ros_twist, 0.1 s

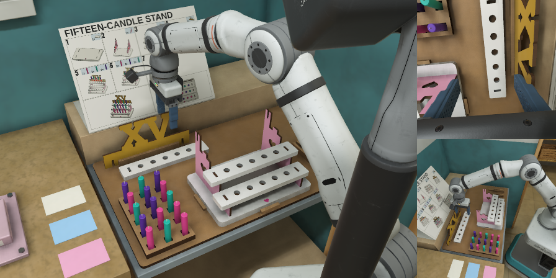R 579 370 987, 0 0 -100, 92 40 0, 74. Base. Camera -337 339 1609, 79 -7 -61, -8 -100 1

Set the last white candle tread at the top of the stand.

twist: {linear: {x: 0.021, y: 0.025, z: -0.053}, angular: {x: 0.00, y: 0.00, z: 0.00}}
gripper: {position: 0.074}
cmd_vel: {linear: {x: 0.000, y: 0.000}, angular: {z: 0.00}}
